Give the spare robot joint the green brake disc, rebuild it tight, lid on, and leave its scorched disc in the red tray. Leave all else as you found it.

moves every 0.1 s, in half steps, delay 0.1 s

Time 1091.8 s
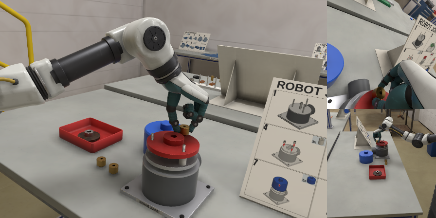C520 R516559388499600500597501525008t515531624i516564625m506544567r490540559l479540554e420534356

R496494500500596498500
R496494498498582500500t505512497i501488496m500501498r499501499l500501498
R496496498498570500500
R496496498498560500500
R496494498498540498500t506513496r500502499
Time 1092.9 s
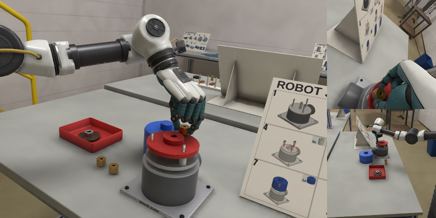C520 R517559388500600500579500439009t513530624i516563625m506545563r490543556l478542551e419520378

Rt502504499i500497499
Rt499499500i500501500
Rt499497500i500503500
Rt500496500i500504500
hold
Rm500499502r500499502l500499501
Rt502498500i500502500m500499506r500498504l500498504
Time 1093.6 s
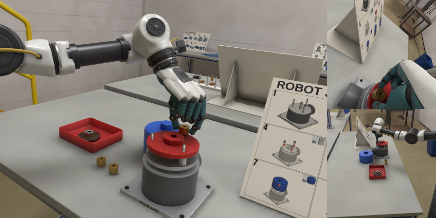C520 R517558388500600500579500439016t512525624i516567625m506545563r490543556l478542551e419520378

Rr500497505l501497504
R494498499i499502501m500500506r500498506l501499505
R494498499502498500500t501500501m500500502r500500504
R494498497502478500500m500500502r500500504l500500503
R496496496500456500500m500500502
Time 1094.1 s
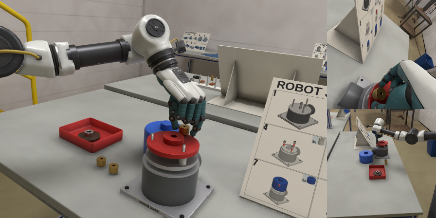C520 R517559388500600501580501440018t514524624i515570626m506543570r490541563l479540557e419520377

R496496496498440500500r500500502l500500502
R496494500500428500500m500500502
R494496501502414500500m500500502r500500501
R494496501502404500500m500500502
R496494498500402500500
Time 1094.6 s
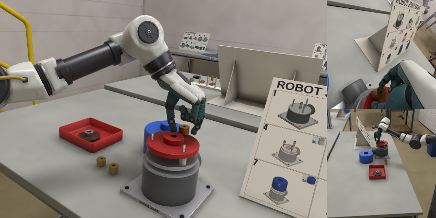C520 R516559388499600500600501496018t514524625i515570626m506543573r490540566l479540559e419534364

R498494500502428500500
R498494500502464500500
hold
hold
hold
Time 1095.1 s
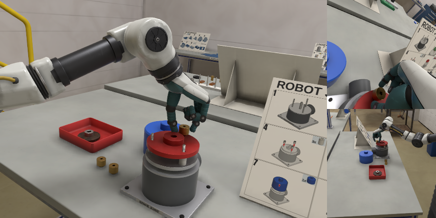C520 R516559389500600500593501536018t515524625i515570626m507543574r490540566l478540559e421533354

Rt500504500i500495500
Rt500506499i500493499
Rt501512497i501488497m500500498r500500497l501500498
Rt501516495i502485495m500500497
Rt501514496m500500497r500500497l501500497
Rm500500497r500500497
Rm500500497r500500497l500500498
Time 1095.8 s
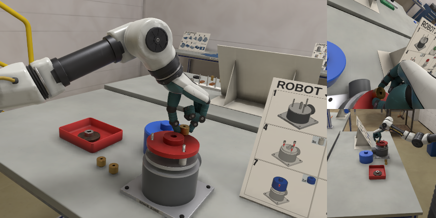C520 R516559388499600500593501536008t515530624i515563625m506543571r490540563l479540557e421533354

Rm500500497r500500497l500500498
Rm500500497r500500497l500500498
hold
R496496500500512500500m500500497r500501497l500501498
R496496500500546500500
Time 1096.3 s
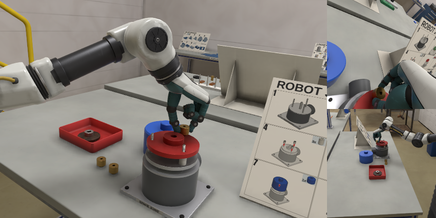C520 R516559388499600500593501536008t515530624i515563625m507543567r490540559l479540554e421533354

R496494500500578500500
R496494498500596500500m500501498r499501499l500501498
R496494498498596498500
R496494496498584498500t507512497r499501499
R496494496498572500500
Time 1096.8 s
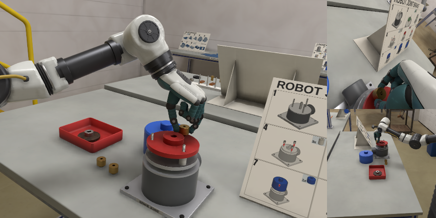C520 R516559388499600501597501477008t510531623i516563625m507544564r490541557l478541551e419532366

R494494497498562500500t509513497i501488497m500501499r500502499
R496496498500498500500
hold
Rt510513496
R496496498
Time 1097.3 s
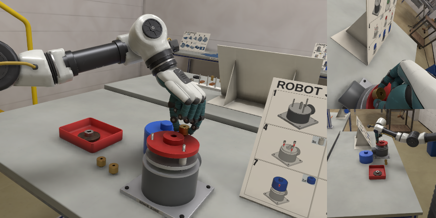C520 R517559388499600501589501454009t513530624i515563625m507545562r490543556l478542551e419527372

hold
Rt505513497i501490497
Rt502506499i500496499
Rt500499500i500501500
Rt500497500i500503500
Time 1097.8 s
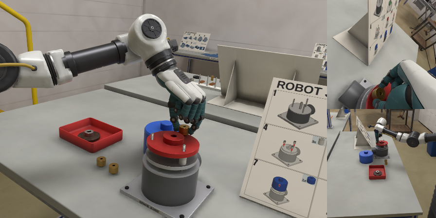C520 R517559388499600501589501454010t513529624i515563625m507545562r490543556l478542551e419527372

Rt501495500i500504500
Ri500504500
Rm500499502r500499502l500499501
Ri500502500m500499507r500498504l500499503
Rt501499500m500499508r500497505l500498506
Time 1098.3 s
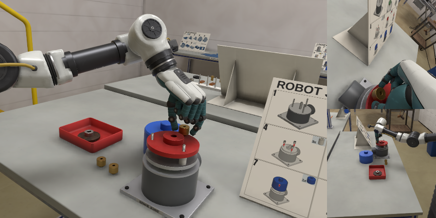C520 R517559388499600501589501454017t514524624i515568625m507545563r490543557l478541551e419527373

Ri500501500m500499507r500499506l501499505
R496496500500498500500m500500505l501500502
R496496500500478498500m500499503r500501503l501500502
R496496498500448498500m500500502r500500502l500500502
R496496496500428500500m500500502r500500502
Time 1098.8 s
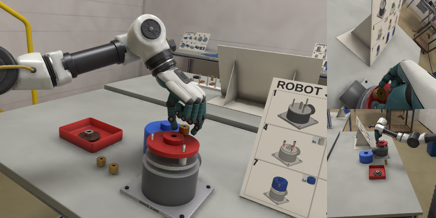C520 R517559388500600501593501463018t515524624i515570625m507543573r490541564l479540557e419528372

R496494496502420500500l500500502
R496494498502420500500r500499501
R496496498502422498500r500499501
R496494500502442498500
R496494500502470498500
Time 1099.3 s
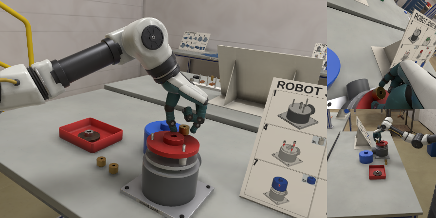C520 R516559388500600500596500527018t515524624i515570625m507543574r490540566l479539559e420534356

hold
hold
Rt500501500i500499500
Rt500504500i500496500
hold
Rt500504500i500496500
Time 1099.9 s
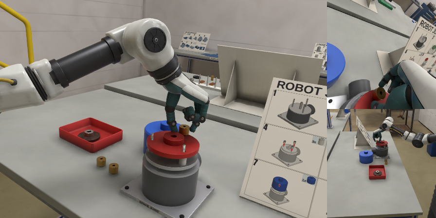C520 R516559388500600501594500534017t515525624i515569625m507543574r490540566l479540559e420534353

Rt500503500i500496500
Rt500503500
Rt500503499i500496499m499500499
Rt500508498i501491497m500500497r500500497l500500498
Rt501513497i502487496
Rt501512497m500500497r500500497l501500497
Rt501513496i502487496m500500497r500500497
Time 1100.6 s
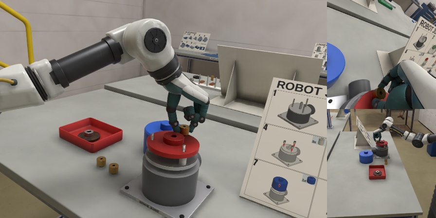C520 R516559388500600501594500534009t515530624i516563625m507543571r490540563l479540557e420534353

Rm500500497r500500497l501501498
Rm500500497r500500497l500500498
Rm500500497r500500497l500500498
hold
Rm500500497r500501497l500501498
hold
Rm500500497l500501498
Rt502517495i502483494m500501498r500501499
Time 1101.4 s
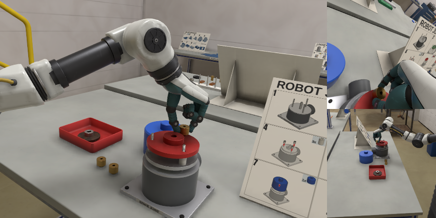C520 R516559388500600501594500534009t515530624i516564625m507544565r490541557l479541553e420534353

Rt503525491i504475490r500502499l500501499
Rt504526490i505474489m500501499
Rt504526490
Rr499501499
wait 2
R498496498500514500500
R498496498500528500500
R496496498500536500500
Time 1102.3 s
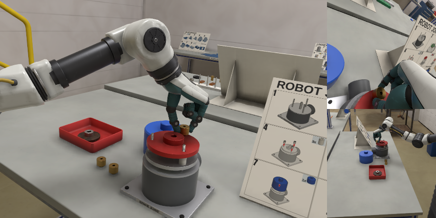C520 R516559388500600501596500529009t514530624i515563625m507545563r490543556l478542551e420534354

R498496498498536500500
R498496498498536502500
R498496496500536500500t508526490i504475490
R496496496500536500500
R496496496500534500500
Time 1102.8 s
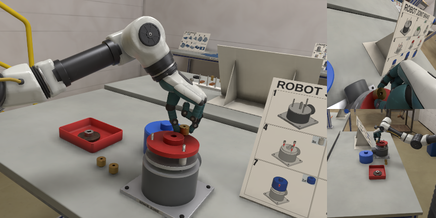C520 R516559389500600501600500499008t511530623i516562625m507545563r490543556l478542551e419534360

R496496498498522500500t510527490
hold
R496496496500504500500
R496496496500502500500t512527490
hold
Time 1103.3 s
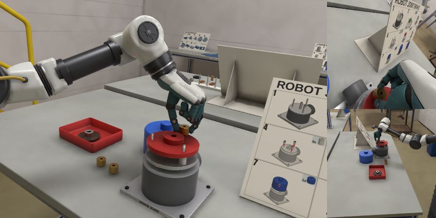C520 R516559389500600501599500486009t511530623i517563625m507545563r490543556l478542551e419534364

R496496496500506500500
R496496496500516500500
R495496494500524500500
R496496496500528500500t512528489
R496496496500530500500
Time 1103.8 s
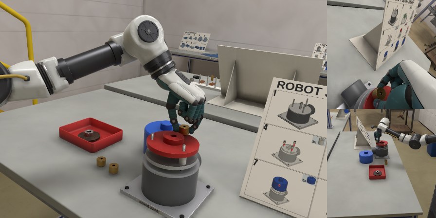C520 R516559388500600501597500476009t512530624i517563625m507545563r490543556l478542551e419533365

R495496494498530500500
R493496495498528502500
R493496495498528502500
R493496493500530500500t503525490
R493496493500530500500
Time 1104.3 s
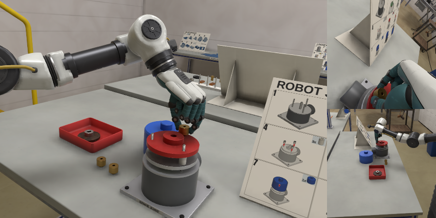C520 R517559389500600501589501454007t519532624i517562625m507545563r490543556l478542551e419528372

R491496493498524500500
R491496491
hold
hold
R490494497500500500500t497517493i503477490
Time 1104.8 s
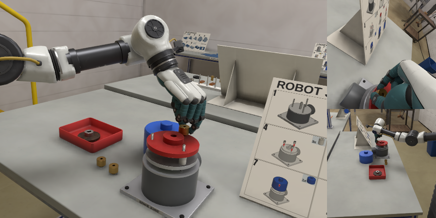C520 R517559389500600501582500443000t525538622i517560624m507545563r490543556l478542551e419524376

hold
hold
Rt493512495i505476489
hold
Ri504478490
Rt493503499i503481492m500500501r500500501
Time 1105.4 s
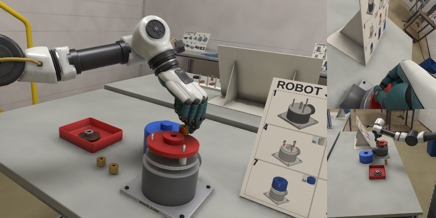C520 R518559389501600502582500443000t525551617i516557624m507545563r490543556l478542551e419524376

Rt492491503i501493497m500499505r500498503l501498502
Rt491477507i500507501m500499510r501497506l501497504
Rt490472507i499512501m499500507r500498509l500498504
Rt488469507i499513502m500500503l500499503
Rt485466506i499508501m500500502l500500502
Rt483465504i500503500m500500502
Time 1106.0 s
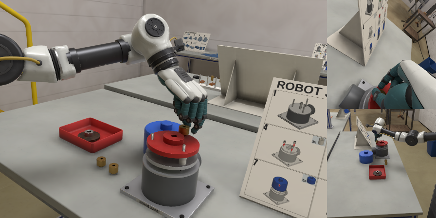C520 R518558389502600502582500443000t526543620i515568625m506544571r490540565l478539556e419523376

Rt486478500i500499499l500500502
Rt500502500i500499500m500500502
Rt505511500
Rt506512500l501500502
hold
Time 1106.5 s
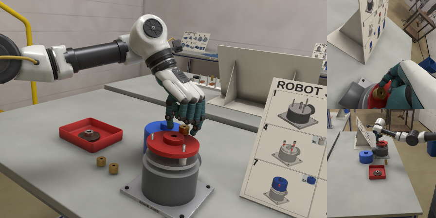C520 R517559388500600501582500443026t512516625i515571626m507543574r490540566l478539558e419523376

hold
hold
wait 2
R496484496500502502500
R495472492
R495462492
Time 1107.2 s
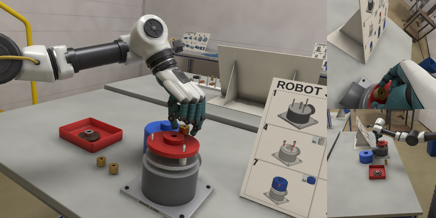C520 R517558388500600501582501443020t515523624i515571626m507543574r490540566l479539560e419523376

R494466497
R494476499
hold
R496494498
hold
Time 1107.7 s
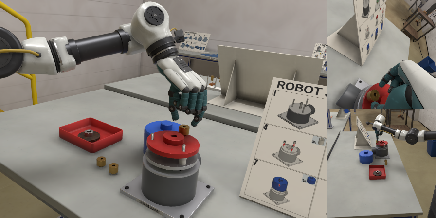C520 R516553388499600501582501443020t515523624i515571626m507543574r490540566l479539560e419520376

hold
hold
R488492505500488500500t500498500i500502499
R483488510498474500500
R473488511498466500500i500502500
R467488509500466500500
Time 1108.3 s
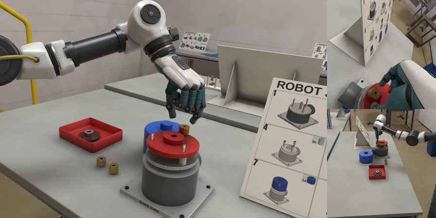C520 R515552389499600500588501452022t515521624i515572625m507543574r490540566l479539560e419524375

R457494512500464500500
R449498515500464500500
R443502516500466500500
R443500516500466500500
R443502516500464502500
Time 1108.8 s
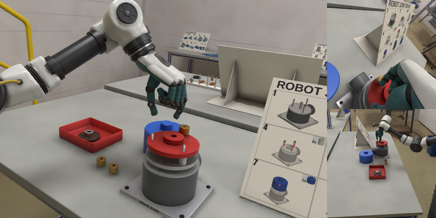C520 R504552393500600500598500480023t515521624i515573625m507543574r490540566l479539560e416539365

R443502514502464502500
R443502514502466502500
R445504514500466500500
R449510513500466500500
R453518509500466502500
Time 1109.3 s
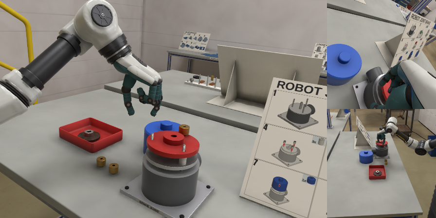C520 R490553397500600499599500510023t515521624i515573625m507543574r490540566l479539560e412548353

R458530502500466502500
R465542496500464502500
R467554493502464500500
R465558494502464500500
R465560490502466500500
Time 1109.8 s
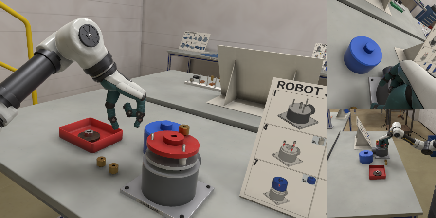C520 R481564397500600499592500540023t515521624i515573625m507543574r490540566l479539560e409551336

R469558487500468502500
R475560489500472502500
R483560494502480500500
R492556497502490500500
R498544498
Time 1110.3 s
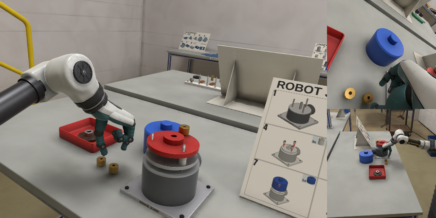C520 R475580394499600500580501560023t515521624i515573625m507543574r490540566l479539560e405550320

R500524500
hold
hold
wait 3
R498496502
hold
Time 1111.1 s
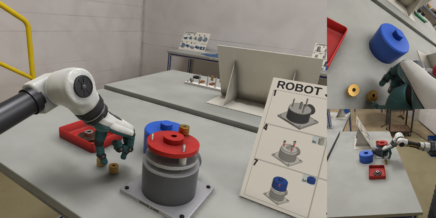C520 R475584394499600500580501560023t515521624i515573625m507543574r490540566l479539560e403553320

R498496502
hold
hold
R498498500
R498504500
R496508498
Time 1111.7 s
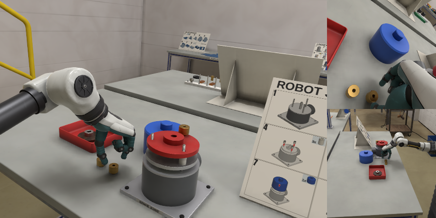C520 R475585395499600500580501560023t515521624i515573625m507543574r490540566l479539560e403553320

R496510498
R498508498
R498510500
R498512500
R498512500
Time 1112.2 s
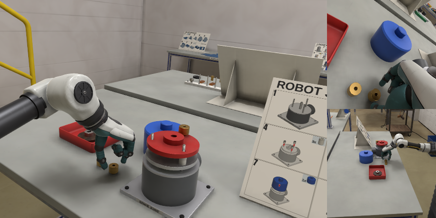C520 R475588394499600500580501560023t515521624i515573625m507543574r490540566l479539560e402554320

R498510500
R498508500
R498508500
R498504500
hold
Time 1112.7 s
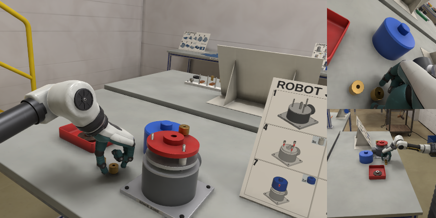C520 R475591394499600500580501560023t515521624i515573625m507543574r490540566l479539560e401556321

hold
Rt500505500i500495500
hold
Ri500495500
Rt500504500i500495500
Ri500495500
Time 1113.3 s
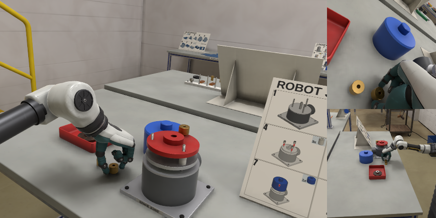C520 R475591394499600500580501560015t515526624i515568626m507543574r490540566l479539560e401556321

Rt500503500
Rt500501500i500497499
Rt501506499i501493498m500500499r500500499l500500499
Rt501510498i501489497m500500497r500500497l500500497
Rt501511497
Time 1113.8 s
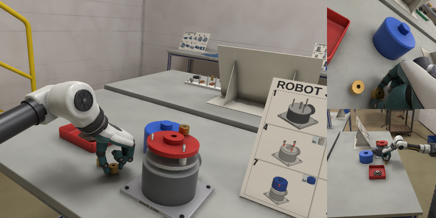C520 R475591394499600500580501560010t515528624i516563625m507543574r490540565l479539559e401556321

Rt501511497i502490497m500500497r500500497l501500497
Rt501511497i502489497m500500497r500500497l501501497
Rm500500497
Rm500500497r500500497l500500498
Rm500500497r500501497l500500498
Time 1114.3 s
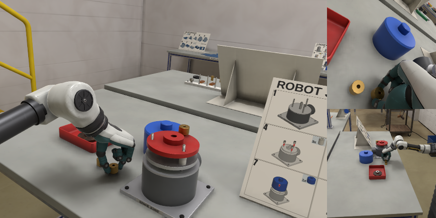C520 R475591394499600500580501560009t515529624i516563625m507544569r490540561l479540555e401556321

hold
Rm500500497r500501497l500501498
hold
hold
R500476500m500501498r500501499l500501499
R500456502
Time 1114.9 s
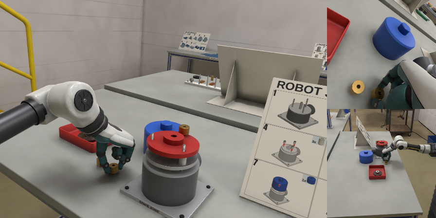C520 R475591394499600500580501560009t515529624i516563625m507544564r490541557l479541552e401556321

R502430502
R500422500500498500500
R502420500500488500500
R506430499500478500500
R512436501500472500500
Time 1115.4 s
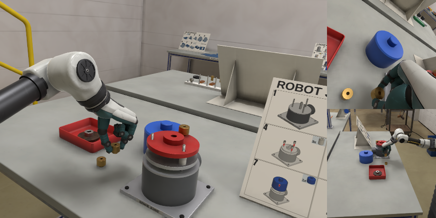C520 R476575394499600500577501564010t515529624i516563625m507545563r490542556l478542551e407548318

R516436502500470500500
R518436500500468500500
R520438498500468500500
R520440496500468500500
R520444496500468500500
